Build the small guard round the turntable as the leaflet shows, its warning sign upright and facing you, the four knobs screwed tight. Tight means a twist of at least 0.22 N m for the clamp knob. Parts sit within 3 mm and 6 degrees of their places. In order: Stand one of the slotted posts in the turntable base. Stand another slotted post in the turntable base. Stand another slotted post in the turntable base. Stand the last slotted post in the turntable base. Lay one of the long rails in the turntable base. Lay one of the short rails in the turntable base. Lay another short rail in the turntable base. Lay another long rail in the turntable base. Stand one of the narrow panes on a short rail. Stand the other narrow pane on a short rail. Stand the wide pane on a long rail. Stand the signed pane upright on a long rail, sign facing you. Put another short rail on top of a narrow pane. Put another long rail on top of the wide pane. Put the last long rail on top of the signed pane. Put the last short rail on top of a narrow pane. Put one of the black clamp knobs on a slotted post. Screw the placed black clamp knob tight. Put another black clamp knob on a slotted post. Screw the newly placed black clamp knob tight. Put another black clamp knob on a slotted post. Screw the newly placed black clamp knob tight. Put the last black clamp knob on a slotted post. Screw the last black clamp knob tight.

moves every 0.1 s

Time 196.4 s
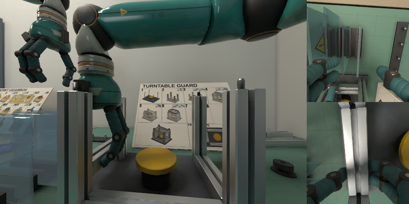C499 R474524298500600501600500490024t500479645i512520646m488520646e548459293 L431483321500600500509500600056t500537645i512465646m488464647e381438267 E506500

R500506500
R500505500
R500505500
R500505500
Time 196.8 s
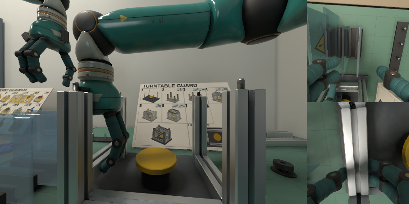C499 R474527298500600501600500490024t500479645i512520646m488520646e548460294 L431483321500600500509500600056t500537645i512465646m488464647e381438267 E506500

R500505500
R500505500
R500506499
R500505499
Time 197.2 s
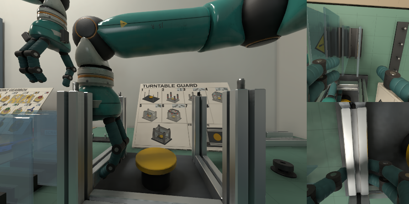C499 R474529298500600501600500490024t500479645i512520646m488520646e548462294 L431483321500600500509500600056t500537645i512465646m488464647e381438267 E506500

R500505499
R500505500
R500506500
R500506500
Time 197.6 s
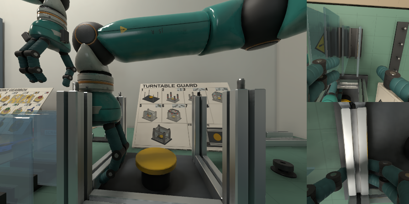C499 R474532298500600501600500490024t500479645i512520646m488520646e548463294 L431483321500600500509500600056t500537645i512465646m488464647e381438267 E506500

R500505500
R500505500
R500506500
R500506500
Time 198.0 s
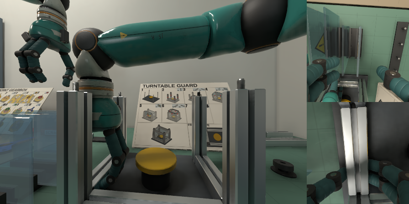C499 R474534298500600501600500490024t500479645i512520646m488520646e548464294 L431483321500600500509500600056t500537645i512465646m488464647e381438267 E506500

R500505500
R500504500
R500500500
hold
R500500500
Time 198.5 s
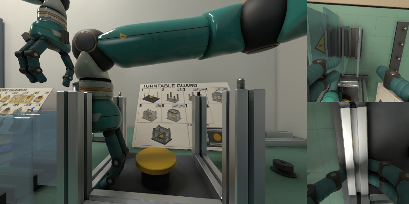C499 R474534298500600501600500490024t500479645i512520646m488520646e548465294 L431483321500600500509500600056t500537645i512465646m488464647e381438267 E506500

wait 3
Rt500514495i500489496m500489496
Rt500501500i500499500m500499500
Rt500499500i500501500m500501500
Rt500498500i500502500m500502500
Rt500497500i500503500m500503500
Rt500493500i500508500m500507500
Rt500492500i500508500m500507500
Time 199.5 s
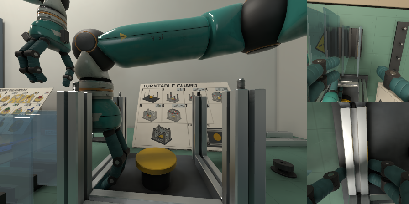C499 R474534298500600501599500490033t500474645i512524647m488524646e548465294 L431483321500600500509500600056t500537645i512465646m488464647e381438267 E506500

Rt500495500i500506500
hold
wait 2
Rm500501501
R500498500
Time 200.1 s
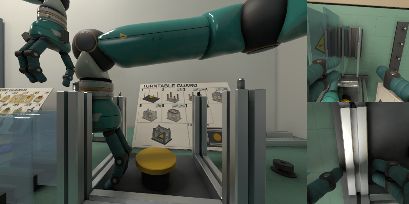C499 R474534298500600501599500490044t500469646i512530647m488529646e548465294 L431483321500600500509500600056t500537645i512465646m488464647e381438267 E506500

R501494500
R500489500
R500483501
R500478502
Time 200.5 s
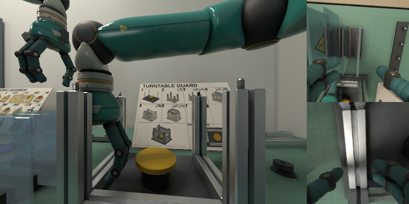C499 R474530298500600501600500490044t500469646i512530647m488530647e548462294 L431483321500600500509500600056t500537645i512465646m488464647e381438267 E506500

R500475501
R504471500
R513467499
R520465498
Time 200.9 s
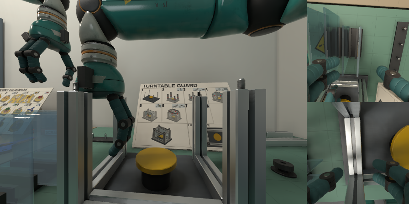C500 R475521298500600501599500490044t500469646i512530647m488530647e550459293 L429487321500600500509500600056t500537645i512465646m488464647e379442267 E506500

R525462498
R526461497
R527461497
R528462498
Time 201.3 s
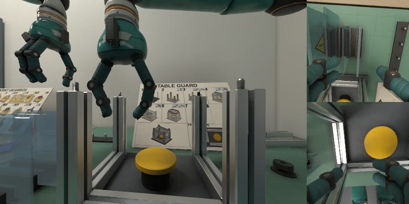C499 R488500297500600501599501490044t500469646i512530647m488530647e562447291 L431483321500600500509500600056t500537645i512465646m488464647e381438267 E506500

R530464499499499500500
R532469498499498500500
R535474497499497499500
R538481495499495499500
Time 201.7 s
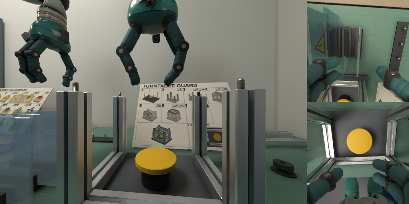C499 R502486296500600501600500493044t500469646i512530647m488530647e575441287 L431483321500600500509500600056t500537645i512465646m488464647e381438267 E506500

R542490492499492500500e539498487
R545496491500490500500e542502485
R546499491500489500500e542506483
R546500490499489499500e541507481
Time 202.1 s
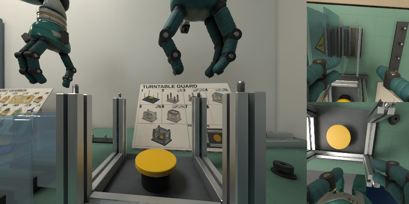C500 R521484293499600501600501507044t500469646i512530647m488530647e594442282 L431484322500600500509500600056t500537645i512465646m488464647e381438268 E506500

R547500490499489499500e540507477
R547498490500489500500
R547502490499489499500
R546499492500489499500
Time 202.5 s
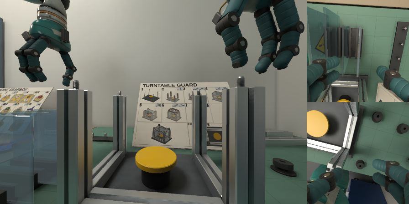C499 R542482288499600500597501524044t500469646i512530647m488530647e611445269 L431483321500600500509500600056t500537645i512465646m488464647e381438267 E506500

R546504492500489500500
R546507491500489500500
R545510490499489499500e530506457
R544513490499488499500e527504453
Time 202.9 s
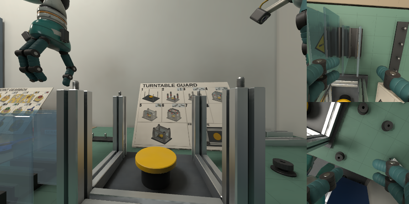C499 R562485284499600500592501540044t500469646i512530647m488530647e626449251 L431483321500600500509500600056t500537645i512465646m488464647e381438267 E506500

R543516490500488500500
R543517490500487500500
R542518489500487499500
R541519489500487499500
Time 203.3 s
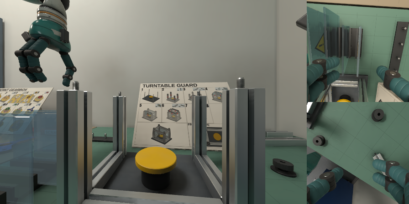C499 R581493279500600500583501556044t500469646i512530647m488530647e634450229 L431483321500600500509500600056t500537645i512465646m488464647e381438267 E506500

R541520489500487500500
R541520490500487500500
R541519489500488500500
R541518489500488500500
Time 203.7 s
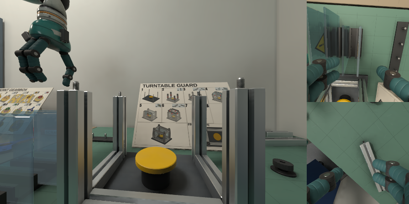C499 R599502274499600499571501571044t500469646i512530647m488530647e634446208 L431483321500600500509500600056t500537645i512465646m488464647e381438267 E506500

R542518490501487499500
R543519490501487499500e494495474
R543518489500487500500
R540518489500488500500
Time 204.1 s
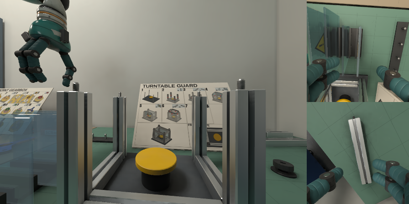C500 R614513270499600500558500581044t500469646i512530647m488530647e630447196 L429487321500600500509500600056t500537645i512465646m488464647e379442267 E506500

R534520490500489499500
R525521493500492499500
R515524496500495500500
R507525498
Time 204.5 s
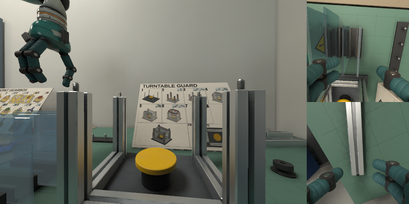C499 R629518266500600500546501589044t500469646i512530647m488530647e630443194 L431483321500600500509500600056t500537645i512465646m488464647e381438267 E506500

R502523500
R499520500
R499515500
R500509500
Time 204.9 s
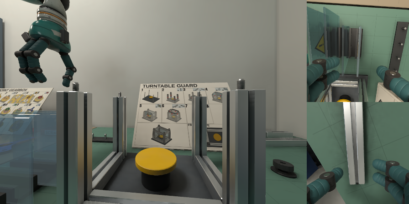C499 R630529266499600499545501589044t500469646i512530647m488530647e631443196 L431483321500600500509500600056t500537645i512465646m488464647e381438267 E506500

hold
R500501500
hold
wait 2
R500502500
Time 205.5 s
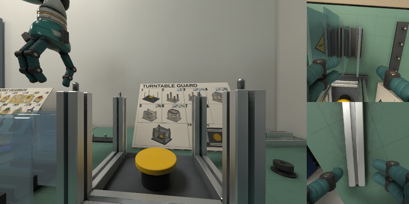C499 R630530266499600500545501589044t500469646i512530647m488530647e631443197 L431483321500600500509500600056t500537645i512465646m488464647e381438267 E506500

R500504499
R500505498
R500504498
R500504499
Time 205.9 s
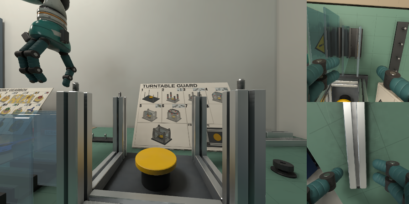C499 R630532265499600499545501589044t500469646i512530647m488530647e631443197 L431483321500600500509500600056t500537645i512465646m488464647e381438267 E506500

R500505499500500499500
R500505498
R500505498
R500505499
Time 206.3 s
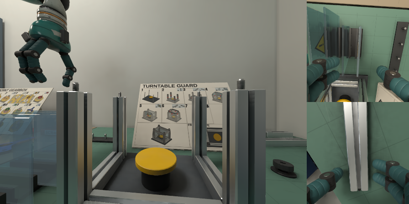C499 R630534265500600499545500589044t500469646i512530647m488530647e631443197 L431483321500600500509500600056t500537645i512465646m488464647e381438267 E506500

R500505500
R500505500
R500505500
R500505500
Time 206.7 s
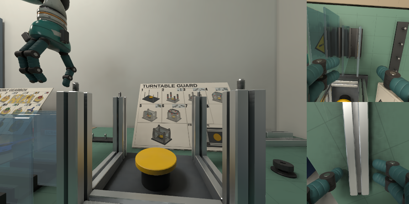C499 R630536265500600499545500589044t500469646i512530647m488530647e632444198 L431483321500600500509500600056t500537645i512465646m488464647e381438267 E506500

R500503500
hold
hold
Rt500505500i500495500m500494500
hold
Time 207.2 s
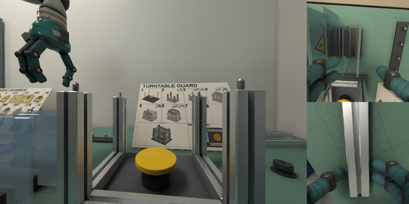C499 R630537265500600499545500589040t500471646i512528647m488528647e632444198 L431483321500600500509500600056t500537645i512465646m488464647e381438267 E506500

Rt500505500i500495500m500494500
Rt500505500i500495500m500494500
Rt500505500i500495500m500494500
Rt500505500i500495500m500494500
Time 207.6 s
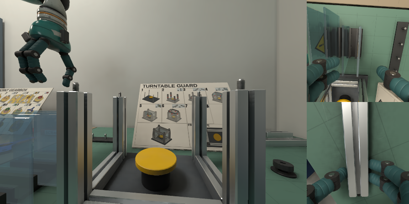C499 R630537265500600499545500589028t500477646i512522647m488521647e632444198 L431483321500600500509500600056t500537645i512465646m488464647e381438267 E506500

Rt500505500i500495500m500499499
Rt500505498i500497499m500495498
Rt500518493i500487496m500485495
Rt500529486i500478491m500476491
Rt500532483i500474489m500473488
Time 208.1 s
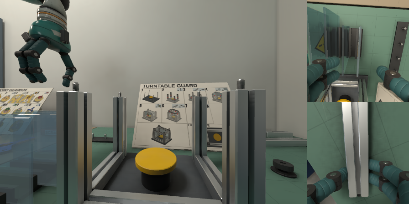C499 R630537265500600499545500589024t500479645i512520646m488520647e632444198 L431483321500600500509500600056t500537645i512465646m488464647e381438267 E506500

Rt500532483i500474489m500473488
R500500500
Rm500472488
R500498500
R500494500
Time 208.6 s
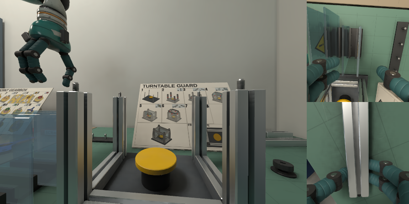C499 R630537265500600499545500589024t500480645i512521646m488520647e632444198 L431483321500600500509500600056t500537645i512465646m488464647e381438267 E506500

R500489500
R500485501e498501492
R499480501e498501492
R498476502
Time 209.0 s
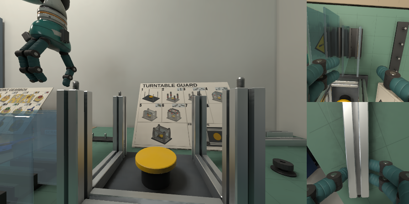C499 R630530265500600499545500589024t500480645i512521646m488520646e631443196 L431483321500600500509500600056t500537645i512465646m488464647e381438267 E506500

R494473506501499501500
R487474511501497501500
R481474516500495501500
R477474519500494501500
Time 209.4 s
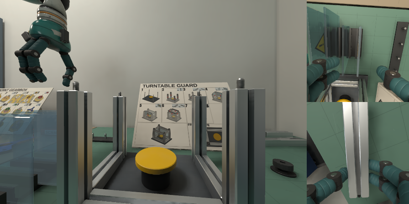C499 R625519269500600500541500591024t500480645i512521646m488520646e631443196 L431483321500600500509500600056t500537645i512465646m488464647e381438267 E506500

R476474521500493501500
R475475521500493501500
R475475521500494501500
R476474521500494501500
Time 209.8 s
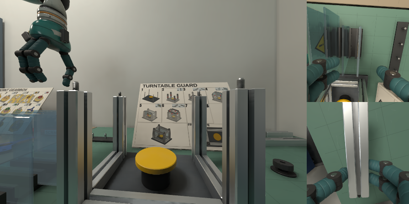C499 R614507279499600500532500595023t500480645i512521646m488520646e634446206 L431483321500600500509500600056t500537645i512465646m488464647e381438267 E506500

R476474521500494501500
R475475520500494501500
R475475521501494502500
R474474521501493502500
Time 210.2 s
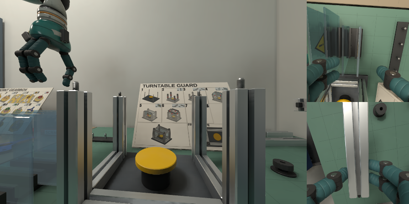C499 R603496288497600501523500597023t500480645i512521646m488520646e635450220 L431483321500600500509500600056t500537645i512465646m488464647e381438267 E506500

R473475520500494501500e496503538
R473477520500495501500
R473479520500495501500
R471483518500495501500
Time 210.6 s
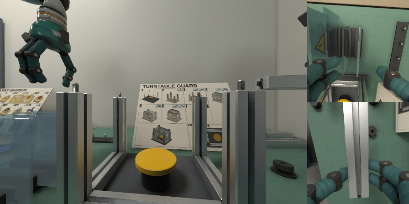C499 R593487295496600500515500599023t500480645i512520646m488520646e633451237 L431484321500600500509500600056t500537645i512465646m488464647e381438267 E506500

R468486517
R465491515501498500500
R462495513e484498531
R461499511e482496529
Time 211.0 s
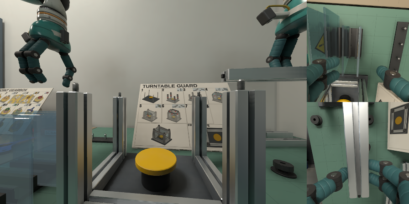C499 R576482303496600501510500599023t500480645i512520646m488520646e626451252 L431484321500600500509500600056t500537645i512465646m488464647e381438267 E506500

R461501510
R461501511
R460499512t500530484i500473488e477491525
R460500511e475488523
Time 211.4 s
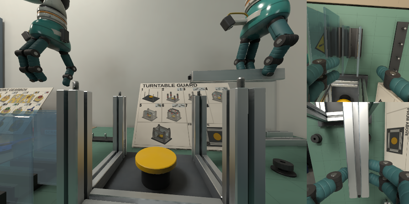C499 R558482308496600501510500599023t500480645i512520646m488520646e617449265 L431483321500600500509500600056t500537645i512465646m488464647e381438267 E506500

R460499511e474492523
R460501512e472497525
R460499513e470497524
R460498513e469496522
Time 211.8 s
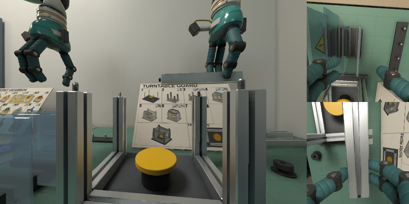C499 R541482313496600501510499599023t500480645i512520646m488520646e604446275 L431483321500600501509499600056t500537645i512465646m488464647e381438266 E506500

R461502512e468499521
R462500511e469498517
R466500510e471497514
R471501508
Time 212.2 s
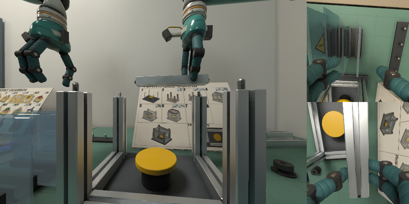C500 R523486318496600501511500599023t500480645i512520646m488520646e588449283 L429487321500600500509500600056t500537645i512465646m488464647e379442267 E506500

R478505506
R487509504
R495513502
R499512501
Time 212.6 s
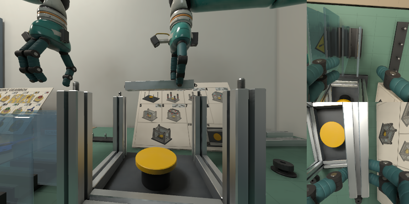C500 R516490321496600501511500599023t500480645i512520646m488520646e583450286 L429487321500600500509500600056t500537645i512465646m488464647e379442267 E506500

R500509500
hold
hold
hold
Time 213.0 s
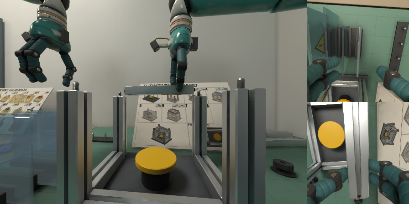C499 R518489320496600501510500599023t500480645i512520646m488520646e585448287 L431483321500600500509500600056t500537645i512465646m488464647e381438267 E506500

R500499500500499501500
R500499499
R500500498500499500500
R500500497
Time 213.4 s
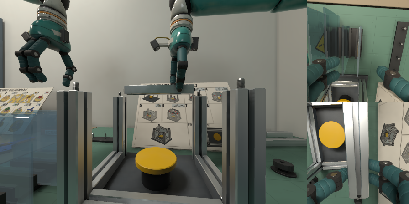C499 R518488320496600501509500600023t500480645i512520646m488520646e585448287 L431483321500600500509500600056t500537645i512465646m488464647e381438267 E506500

R499501497501499499500
R499503498
R499504499
R500504500
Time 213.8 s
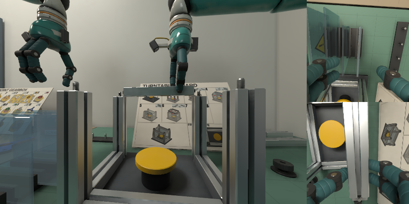C499 R518490319497600502508499600023t500480645i512520646m488520646e585448287 L431483321500600500509500600056t500537645i512465646m488464647e381438267 E506500

R500504500
R500503499
R499503499
R499503500
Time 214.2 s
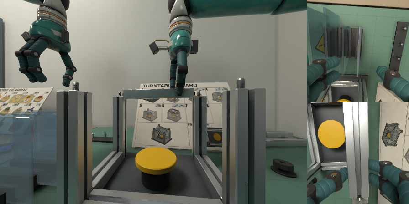C499 R517491319497600502508499600023t500480645i512520646m488520646e585449287 L431483321500600500509500600056t500537645i512465646m488464647e381438267 E506500

R499504500
R500504500
R500504500
R500504500
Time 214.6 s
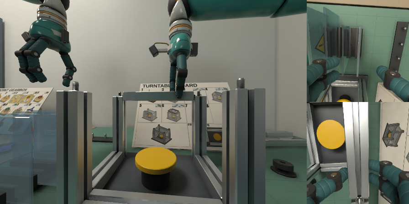C499 R517493319497600502508499600023t500480645i512520646m488520646e586450287 L431483321500600500509500600056t500537645i512465646m488464647e381438267 E506500

R500504499
R501503499500500501500
R501503500
R500504500
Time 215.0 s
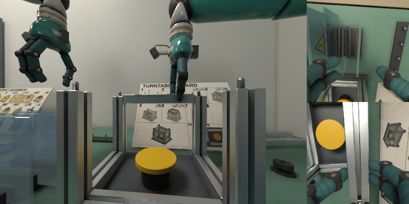C499 R518495319496600502508499600023t500480644i512520646m488520646e586451287 L431483321500600500509500600056t500537645i512465646m488464647e381438267 E506500

R500503500
R500502500
R500501500
hold
